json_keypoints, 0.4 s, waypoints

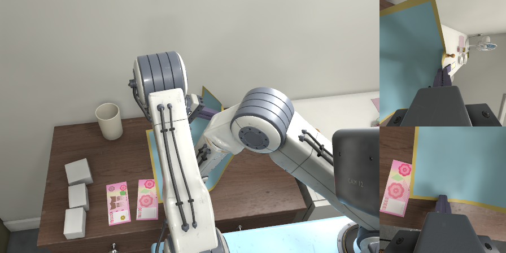R 591 159 15, 31 2 -95, 7 -100 0, 0. L 744 24 174, 5 -85 -53, 3 -53 85, 2. Camera 75 224 942, 64 -9 -76, -15 -99 0
{"right": {"points": [553.5, 157.1, 128.7, 590.0, 169.4, 14.6, 591.4, 149.4, 14.7]}, "left": {"points": [738.5, 125.3, 237.5, 744.8, 18.0, 183.0, 744.2, 29.4, 164.7]}}

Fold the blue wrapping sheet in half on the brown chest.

{"right": {"points": [554.1, 156.9, 124.7, 590.5, 169.0, 10.6, 591.9, 149.0, 10.6]}, "left": {"points": [742.7, 182.3, 230.4, 749.0, 75.4, 175.3, 748.5, 86.0, 158.3]}}
